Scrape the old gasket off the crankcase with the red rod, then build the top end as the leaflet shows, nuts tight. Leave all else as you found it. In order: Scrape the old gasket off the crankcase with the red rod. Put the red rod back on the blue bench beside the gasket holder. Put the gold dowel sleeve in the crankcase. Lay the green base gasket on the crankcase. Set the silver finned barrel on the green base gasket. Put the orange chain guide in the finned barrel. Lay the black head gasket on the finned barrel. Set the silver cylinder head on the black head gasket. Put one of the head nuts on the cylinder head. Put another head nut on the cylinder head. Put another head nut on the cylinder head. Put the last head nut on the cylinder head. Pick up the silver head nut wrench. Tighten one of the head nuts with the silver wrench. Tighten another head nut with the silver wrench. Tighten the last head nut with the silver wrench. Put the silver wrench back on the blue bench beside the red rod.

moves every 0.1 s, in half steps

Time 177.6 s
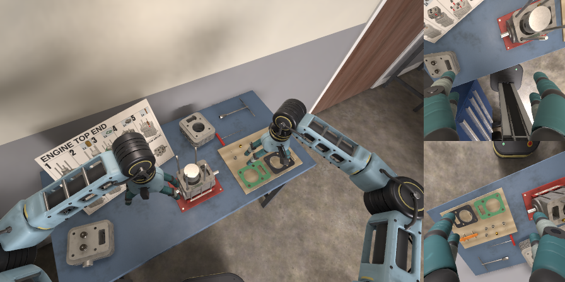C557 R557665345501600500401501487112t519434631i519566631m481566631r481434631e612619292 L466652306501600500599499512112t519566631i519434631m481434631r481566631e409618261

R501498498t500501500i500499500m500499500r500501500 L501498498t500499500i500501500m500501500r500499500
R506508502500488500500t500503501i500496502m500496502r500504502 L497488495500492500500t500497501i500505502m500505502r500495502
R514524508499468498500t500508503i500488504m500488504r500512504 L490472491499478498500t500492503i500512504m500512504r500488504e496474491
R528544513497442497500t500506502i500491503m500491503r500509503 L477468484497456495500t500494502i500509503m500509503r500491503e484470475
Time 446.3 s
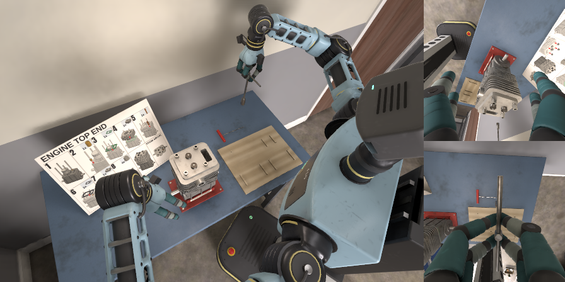C557 R541645421500600500584500554000t519502627i519508632m481507632r481501627e614617424 L473655303517595525418499557112t519566631i519434631m481434631r481566631e490619220

R440450429498490501500e435444489
R438448428499492502500e436438483
R438448428499492502500e436432477
R438448428499492502500e431436472
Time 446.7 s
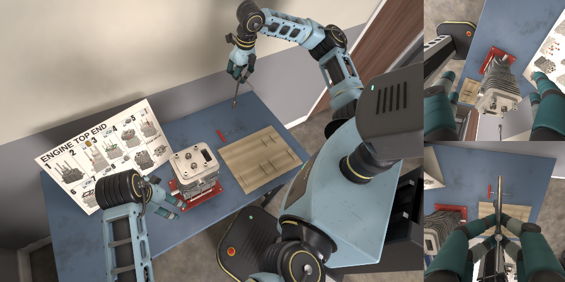C557 R530637409500600499581501558000t519502627i519508632m481507632r481501627e604607422 L473655303517595525418499557112t519566631i519434631m481434631r481566631e490619220

R438450428500492500500e432436466
R436450430500492500500e430444461
R436448428499490502500e427448456
R437448426499490502500e428452450
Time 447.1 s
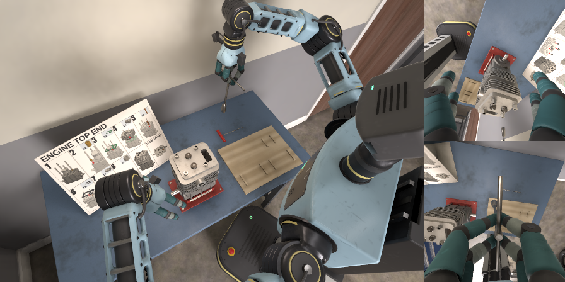C557 R521630399500600499579500562000t519502627i519508632m481507632r481501627e592597416 L473655303517595525418499557112t519566631i519434631m481434631r481566631e490619220

R442452429499492502500e435454448
R450458437499494502500e443462450
R467472458
R485486479
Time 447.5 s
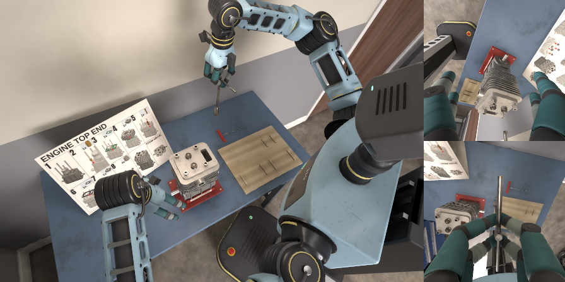C557 R511623387500600499576500565000t519502627i519508632m481507632r481501627e583591408 L473655303517595525418499557112t519566631i519434631m481434631r481566631e490619220

R498494493499498502500
hold
hold
hold
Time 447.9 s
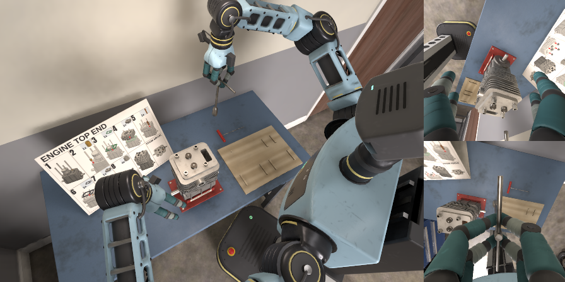C557 R511623387499600499576501565000t519502627i519508632m481507632r481501627e582591407 L473655303517595525418499557112t519566631i519434631m481434631r481566631e490619220

hold
hold
R506498502
hold
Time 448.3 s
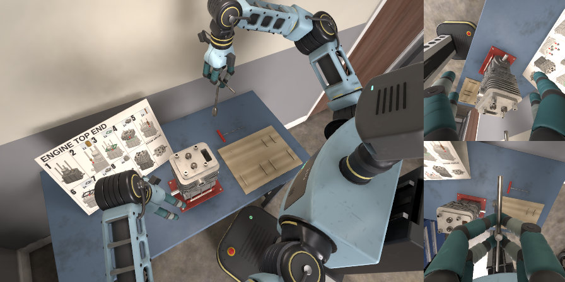C557 R511623387499600499576501565000t519502627i519508632m481507632r481501627e582591407 L473655303517595525418499557112t519566631i519434631m481434631r481566631e490619220

hold
hold
hold
R504494501e497494497 L502494501e497494503
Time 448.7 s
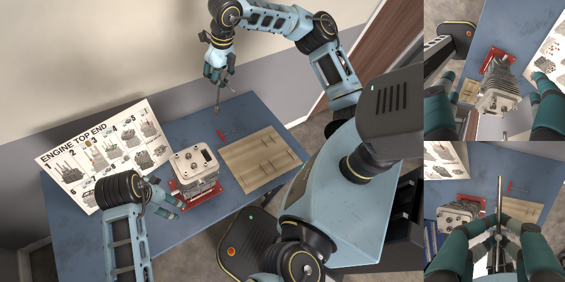C557 R511623387499600499576501565000t519502627i519508632m481507632r481501627e582591407 L473655303517595525418499557112t519566631i519434631m481434631r481566631e490619220

R504480501e497480497 L504480501e497480503
R504462501e497464497 L504462501e497466503
R504448499e495454497 L504448499e497454503
R504444499502500501500e495450497 L504444499e497450503
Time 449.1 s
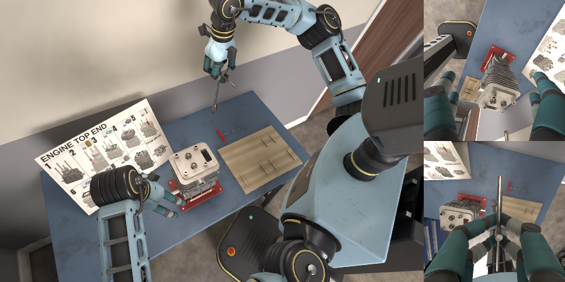C557 R511617387499600499576501565000t519502627i519508632m481507632r481501627e582586407 L473649303517595525418499557112t519566631i519434631m481434631r481566631e490614220

R504450499e496452499 L502450499e499450502
R504468501e498464501 L502468501e499464502
hold
hold
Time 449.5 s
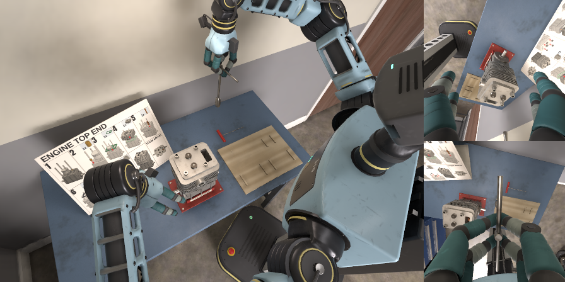C557 R511612387499600500576501565000t519502627i519508632m481507632r481501627e582579407 L473644303517595526418499557112t519566631i519434631m481434631r481566631e490608220

hold
hold
hold
B500502498
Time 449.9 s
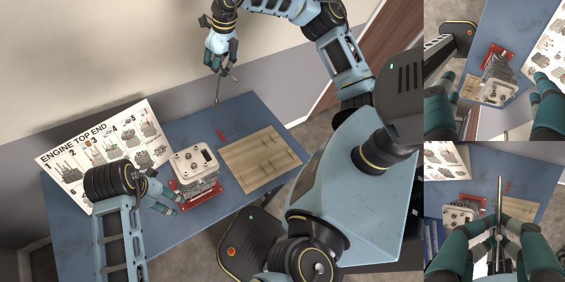C557 R511612387499600500576501565000t519502627i519508632m481507632r481501627e582579407 L473644303517595526418499557112t519566631i519434631m481434631r481566631e490608220

B498508491
B496519480
B494530469
B492540459
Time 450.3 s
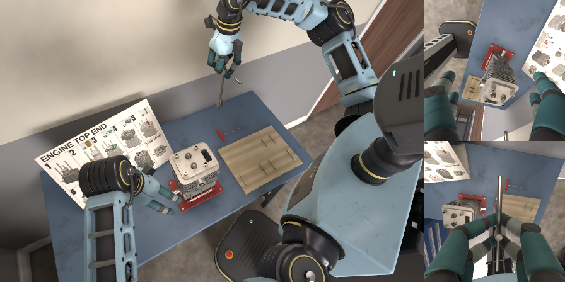C557 R514612385499600499580501560000t519502627i519508632m481507632r481501627e585579401 L471644304518595524422499562112t519566631i519434631m481434631r481566631e483608219

B491548451
L500500494 B491554445
B490558441
B490558439
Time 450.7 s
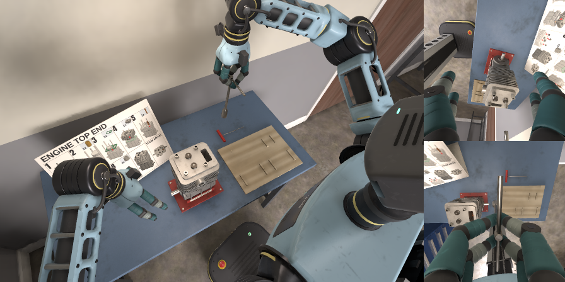C557 R519612375499600500589501546000t519502627i519508632m481507632r481501627e592579381 L462644302522595521433499574112t519566631i519434631m481434631r481566631e462608217

B491557441
B491553446
B491547452
B493538460
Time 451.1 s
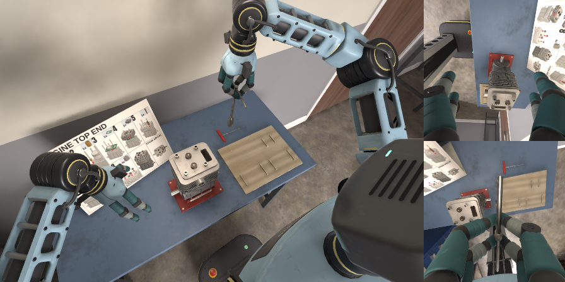C557 R521612366500600500595500531000t519502627i519508632m481507632r481501627e595579359 L454644303526595517446499584112t519566631i519434631m481434631r481566631e440608219

B495529470
B496518481
hold
R506498500
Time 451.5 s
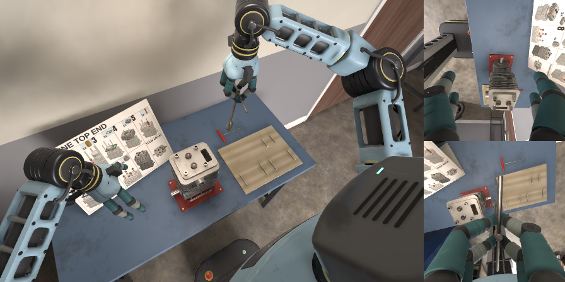C557 R522612364499600500596500527000t519502627i519508632m481507632r481501627e596579351 L452644304526595516450499586112t519566631i519434631m481434631r481566631e432608222

hold
hold
hold
hold
